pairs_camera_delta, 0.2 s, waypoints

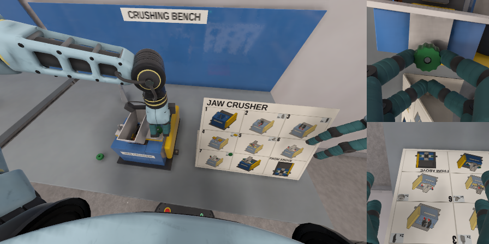R 387 67 291, 0 61 79, -100 -7 5, 112, tips 19 -66 131, 19 66 131, -19 66 131, -19 -66 131. L -71 26 433, 0 61 80, 0 -80 61, 21, tips 19 18 130, 19 -19 131, -19 -5 126, -19 5 126. Camera 543, 0 -61 -80

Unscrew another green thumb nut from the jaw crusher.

R: position x=+0 y=+0 z=+0 thumb thumb_x=+0 thumb_y=+0 thumb_z=+0 index index_x=+0 index_y=+0 index_z=+0 middle middle_x=+0 middle_y=+0 middle_z=+0 ring ring_x=+0 ring_y=+0 ring_z=+0 | L: position x=-1 y=-6 z=+4 rotation rx=-0.1 ry=-14.3 rz=-18.7 grip=-15 thumb thumb_x=+0 thumb_y=-16 thumb_z=-6 index index_x=+0 index_y=+27 index_z=-12 middle middle_x=+0 middle_y=+9 middle_z=-5 ring ring_x=+0 ring_y=-10 ring_z=-5
